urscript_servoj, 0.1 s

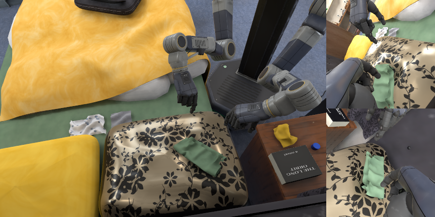R joints -30 55 40 83 4 -99 -71, 599 -62 277, 29 0 -96, 43 89 13, 48, tips 15 4 124, 15 90 126, 6 44 74, -10 40 66, -21 39 59. L joints -9 53 25 83 21 -110 -76, 583 153 287, 29 0 -96, -31 95 -9, 48, tips 15 -4 125, 15 -90 125, 7 -44 74, -10 -40 66, -21 -39 59. Torso joints 348. Camera 955 196 1013, -33 -38 -86, -60 79 -12
servoj([-0.5307, 0.9638, 0.6910, 1.4532, 0.0611, -1.7194, -1.2438]) # right
rq_move(127) # right
set_thumb([0.015, 0.004, 0.124]) # right
set_index([0.015, 0.090, 0.126]) # right
set_middle([0.006, 0.044, 0.074]) # right
set_ring([-0.010, 0.040, 0.066]) # right
set_little([-0.021, 0.039, 0.059]) # right
servoj([-0.1578, 0.9241, 0.4397, 1.4541, 0.3649, -1.9248, -1.3221]) # left
rq_move(127) # left
set_thumb([0.015, -0.004, 0.125]) # left
set_index([0.015, -0.090, 0.125]) # left
set_middle([0.007, -0.044, 0.074]) # left
set_ring([-0.010, -0.040, 0.066]) # left
set_little([-0.021, -0.039, 0.059]) # left
set_torso([0.348])

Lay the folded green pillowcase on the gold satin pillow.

servoj([-0.5461, 0.9008, 0.7367, 1.6583, 0.0425, -1.8159, -1.1524]) # right
rq_move(109) # right
set_thumb([0.015, -0.001, 0.124]) # right
set_index([0.015, 0.095, 0.126]) # right
set_ring([-0.010, 0.041, 0.066]) # right
servoj([-0.1375, 0.8243, 0.4144, 1.6787, 0.4121, -2.0097, -1.1453]) # left
rq_move(110) # left
set_thumb([0.015, 0.001, 0.125]) # left
set_index([0.015, -0.095, 0.125]) # left
set_torso([0.349])
